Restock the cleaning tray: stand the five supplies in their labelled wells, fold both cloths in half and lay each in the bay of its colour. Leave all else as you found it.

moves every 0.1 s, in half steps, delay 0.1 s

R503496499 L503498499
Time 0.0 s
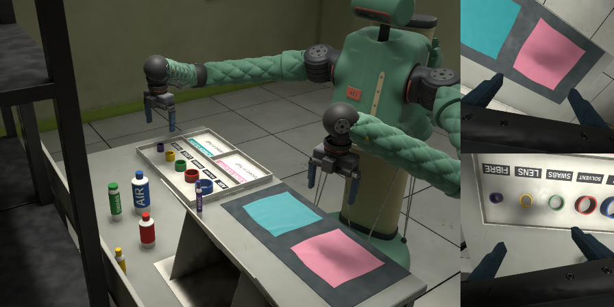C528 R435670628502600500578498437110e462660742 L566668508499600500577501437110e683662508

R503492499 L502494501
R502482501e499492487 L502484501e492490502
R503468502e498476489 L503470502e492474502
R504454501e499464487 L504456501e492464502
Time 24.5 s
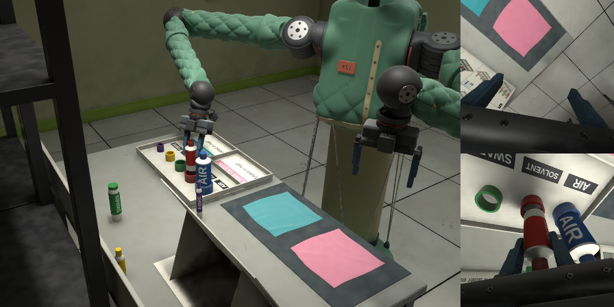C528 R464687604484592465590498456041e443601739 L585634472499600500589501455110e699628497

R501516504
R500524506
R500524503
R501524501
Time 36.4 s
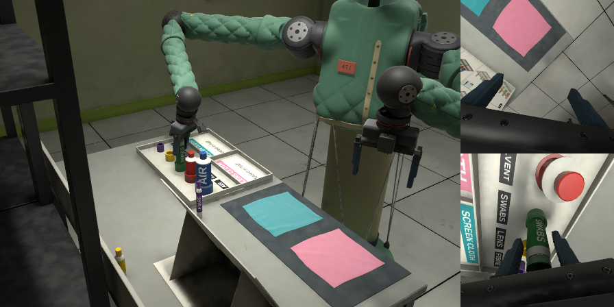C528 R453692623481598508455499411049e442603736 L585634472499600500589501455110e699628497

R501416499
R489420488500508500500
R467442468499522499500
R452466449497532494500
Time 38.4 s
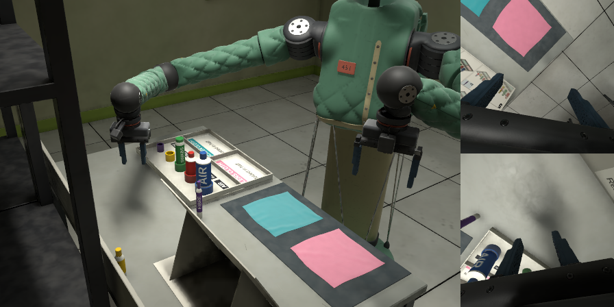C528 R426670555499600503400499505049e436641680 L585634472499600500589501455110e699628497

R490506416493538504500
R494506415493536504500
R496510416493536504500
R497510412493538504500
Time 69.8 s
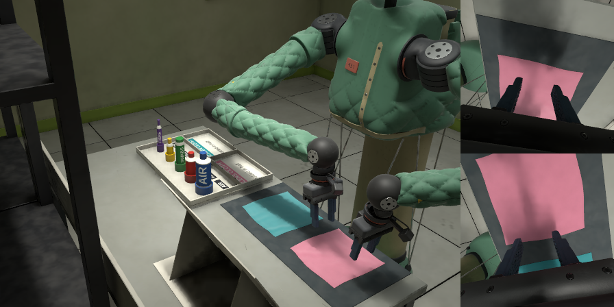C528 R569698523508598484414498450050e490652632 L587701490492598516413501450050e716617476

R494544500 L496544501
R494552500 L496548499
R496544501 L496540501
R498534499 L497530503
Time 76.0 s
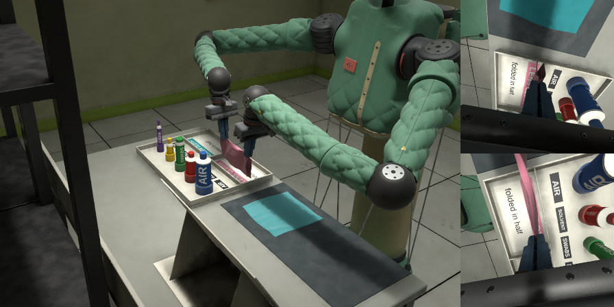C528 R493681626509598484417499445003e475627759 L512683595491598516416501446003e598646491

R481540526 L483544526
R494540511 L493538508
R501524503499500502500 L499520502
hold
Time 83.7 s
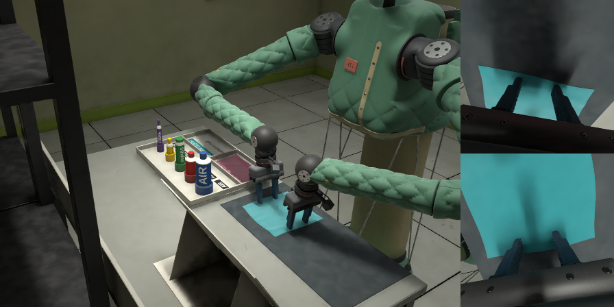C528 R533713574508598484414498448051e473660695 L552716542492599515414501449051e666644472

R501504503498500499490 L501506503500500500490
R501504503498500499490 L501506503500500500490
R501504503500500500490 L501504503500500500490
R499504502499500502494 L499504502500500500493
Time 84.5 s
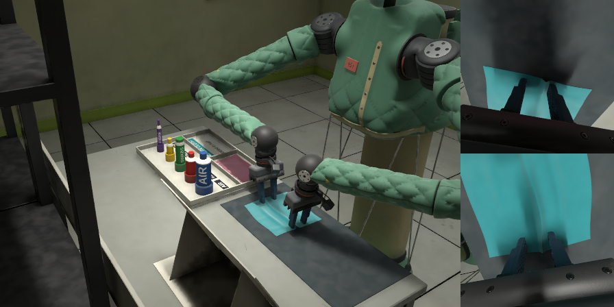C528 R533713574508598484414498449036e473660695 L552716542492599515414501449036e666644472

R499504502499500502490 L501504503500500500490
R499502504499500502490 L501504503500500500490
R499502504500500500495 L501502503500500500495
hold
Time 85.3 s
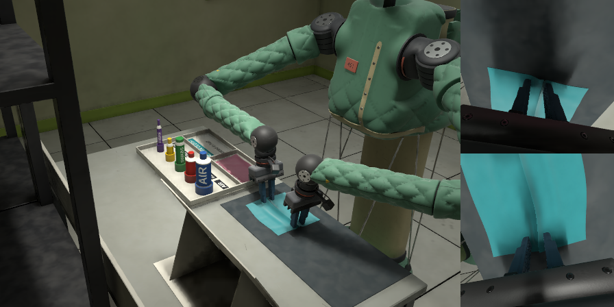C528 R532713574508598484414498449022e473660695 L552716542492598515414501449023e666644472

R499500502500500500496 L501500503500500500496
hold
L501500503500500500497
R501500503
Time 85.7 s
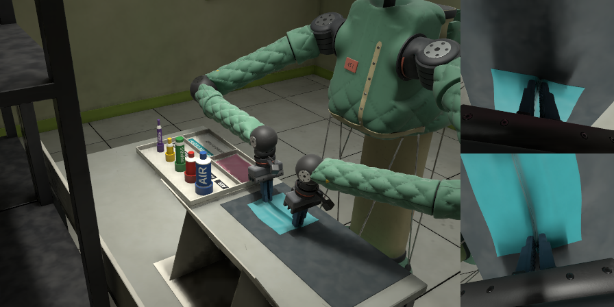C528 R532713574508598484414499449008e473660695 L552716542492598516414501449010e666644472

L501500503500500500505
hold
hold
hold
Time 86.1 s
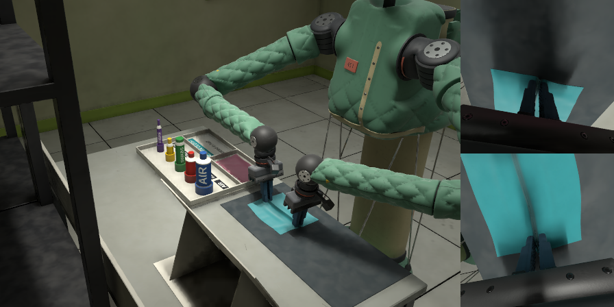C528 R532713574508598484414499449008e473660695 L552716542492598516414501449008e666644472

R501500503499500502495 L501500503500500500495
R501498503
L501498504
R499498504
hold
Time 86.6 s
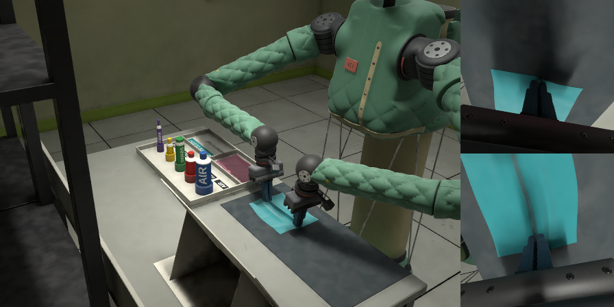C528 R532713574507598484414498449003e473660695 L552716542492598516414501449003e666644472

hold
hold
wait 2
R501476503 L502476501
R503452503 L504452501
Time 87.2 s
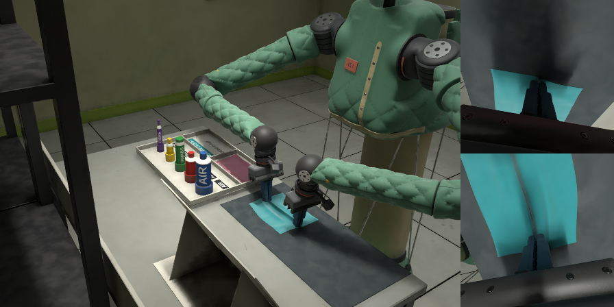C528 R532713574507598484414498449003e473660695 L552716542492598516414501450003e666644472

R504434501 L501434503e492472491
R504426501 L500430506
R497410503 L498414506
R488402511e480446498 L494404511
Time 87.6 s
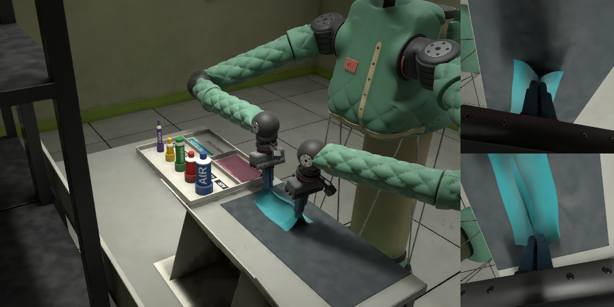C528 R533699574507598483414498449003e470654694 L552702543492598516414501449003e666639470

R474406529 L481402534
R460426552 L464418560500498500500
R449458574501498498500 L452452577
R442480584 L445480587
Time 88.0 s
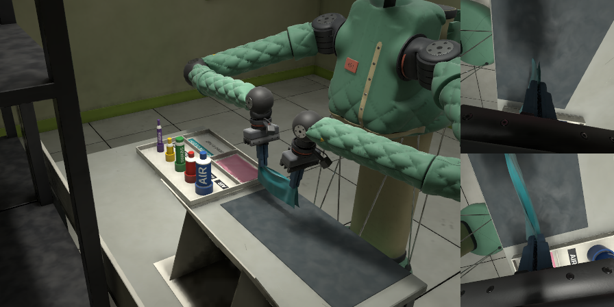C528 R526681581507598483414497449003e466643699 L547684551492598516414501449003e657634469

R442492591 L440494590e383522526
R444496591 L437496591e378518532
R443496593500498500500 L438498589500498500500
R438496594 L439498592
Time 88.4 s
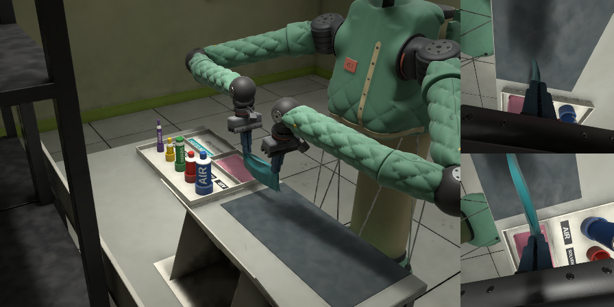C528 R513680600508598484415498448003e467638723 L533683569492598516414501449003e633638474

R437496593 L440498590
R435498591 L442498590499498502500
R438498589e533468601 L442498590
R440498588502498501500e535466595 L444498591
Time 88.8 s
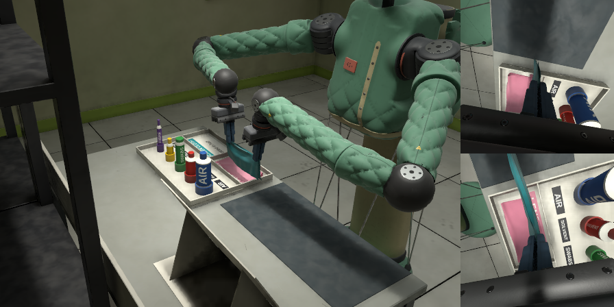C528 R499680620509598483415498447003e472633749 L519683589492599515415501447003e609643484

R441498586e537468587 L444496591
R443500585 L445494587
R443498585 L446496584502498501500
R442494589499498502500 L443498585e419502571
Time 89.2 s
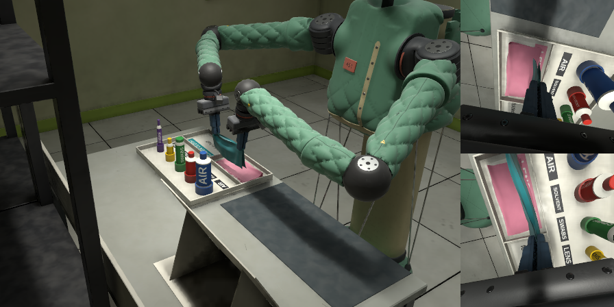C528 R485680638509598484416499446003e481625769 L506683608492599515415501447003e588645497

R440494590 L441500586499498502500
R442496589 L441500586499498502500
R445500585 L442500584
R443500585 L439500585
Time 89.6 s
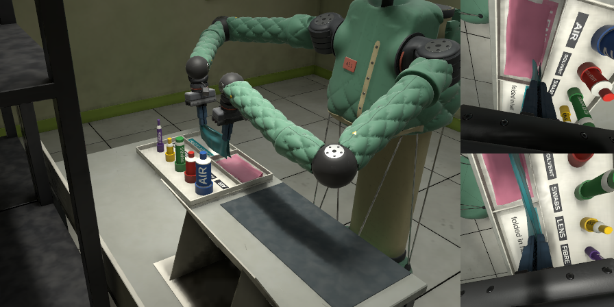C528 R472680657508598483416498446003e491618786 L493683626492599515416502446003e570645512

R440502588502498501500 L440498590
R442506584 L445500585499498502500
R455520569 L457514568
R473532546 L473530546
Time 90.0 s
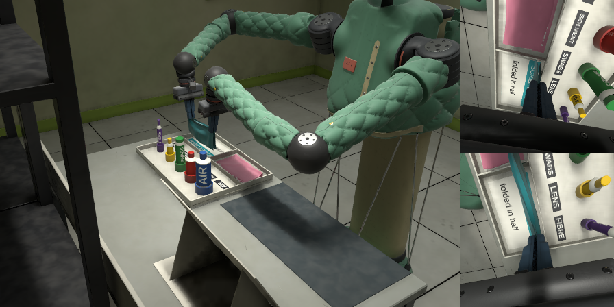C528 R459682675509598484417498445003e500612797 L480684645492599515416502445003e556645530

R486538523 L486540523
R495534509 L495538509
R501520503 L501522503
L504506501
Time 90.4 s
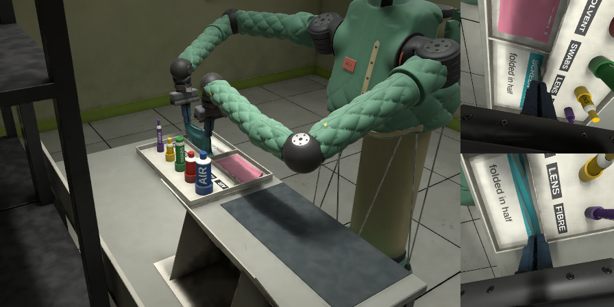C528 R456690680508598484417498445003e503612799 L477693650492599515416501445003e554649537

hold
hold
hold
hold
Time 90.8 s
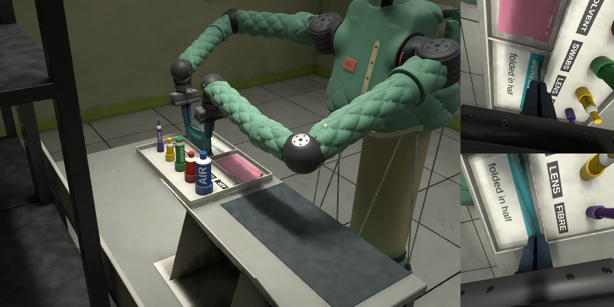C528 R456690680508598484417498445003e503612799 L477693650492599515416501445003e554649537

R503496497 L503496497
R504496495 L506496496
hold
hold
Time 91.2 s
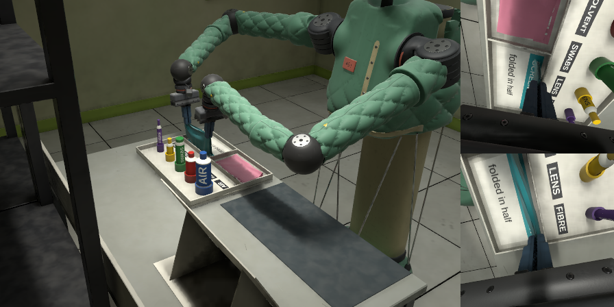C528 R456690679508598484417498445003e502612799 L477693649492599515416501445003e554649537

hold
R516512509498498499500 L513514506e501508504
R530526518 L523530514502500501500e504520508
R537532522 L532536519e505526510
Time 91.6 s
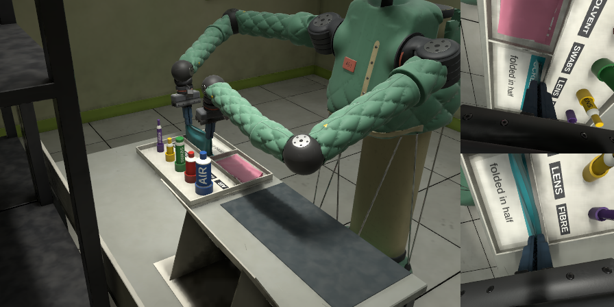C528 R458692681509598484417498444003e503612800 L479696650492598515416501445003e554650537

R536530520 L533534521
R538532520 L535536522
R538534520 L535534522
R536534520 L534534524
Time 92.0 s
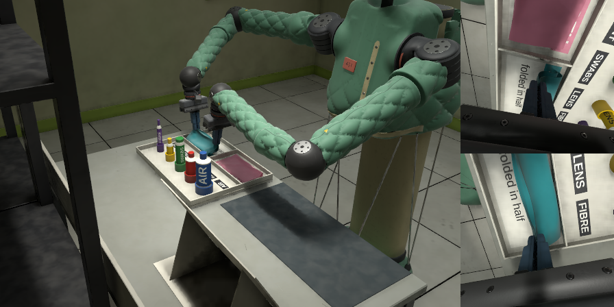C528 R465700685509598483417498444003e507610803 L485704655491598516416501445003e556655537

R535534522 L534536524
R533530521 L534534519
R528524517500500500514 L531524514500498500514
R518514510500500500513 L522514509500500500513
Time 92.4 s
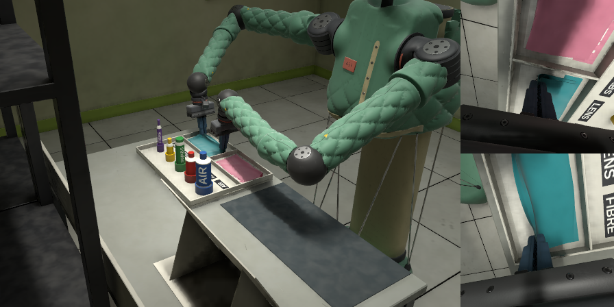C528 R472707690509598483417498444003e510609806 L492711659491598516416501445003e558660539

hold
hold
R503496499
hold
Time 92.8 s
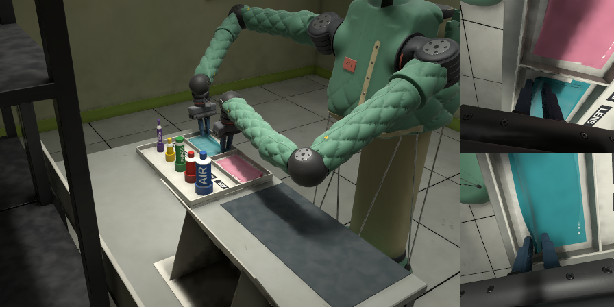C528 R473709691509598483417498444016e511608807 L493713660491598516416501445017e558662540

hold
hold
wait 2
R506478502 L506478502
R509454505500500500524 L510456501500500500525
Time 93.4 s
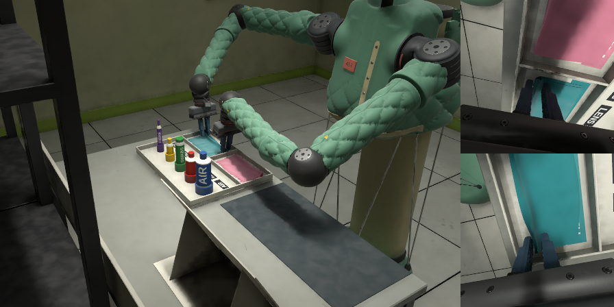C528 R473709691509598483417498444016e511608807 L493712660492598516416501445016e558662540

R504430499 L505432497
R494416492500500500540 L494418492500500500540
R481408488500500500527 L484406484500500500538e478450495
R472406489500500500519 L482402477500500500528
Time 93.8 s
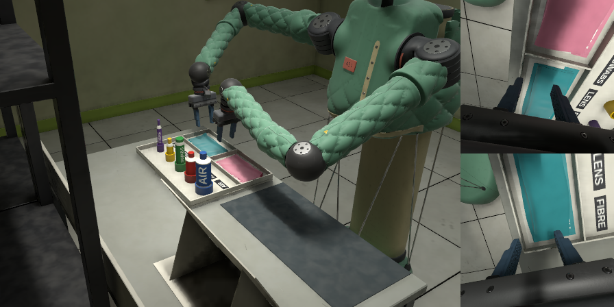C528 R472694690509598483417498444064e514605809 L493698659491598516416501445059e556656538

R466400493 L482396471
R465400497500500500510 L484398470500500500510
R466406500 L485402468
R467414498502500501505 L488410467500500500504
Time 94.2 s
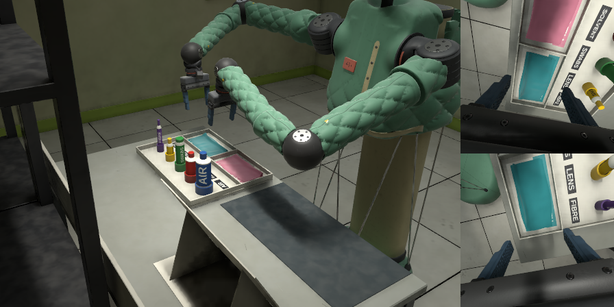C528 R465673689509598483417498444085e514603809 L489677653491598516416501445086e553645535

R475434498 L491434474
R484452497 L495456484
R492474498 L498478493
hold
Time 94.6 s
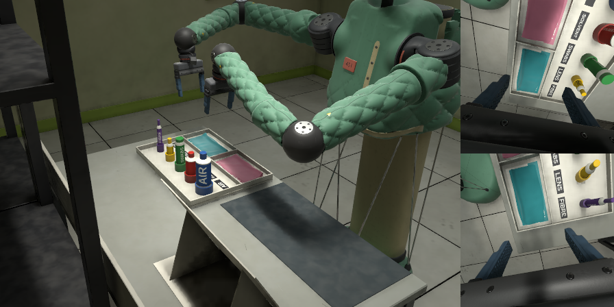C528 R460661689509598484417498444090e512603808 L486664649491598516416501445090e552637532

hold
R504496499
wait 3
R504496501
hold
